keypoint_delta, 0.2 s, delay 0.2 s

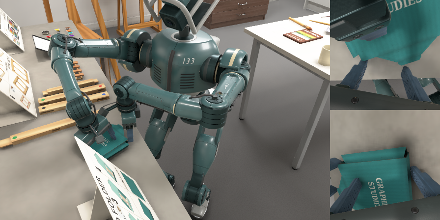R -219 730 756, 19 96 20, -64 28 -71, 94. L -133 726 833, -1 100 8, -24 -8 97, 64. Base. Camera 761, 0 60 80, 100 0 0

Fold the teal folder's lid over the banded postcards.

R512498512480519480482492482 L503503499490499505495502497 B500500500
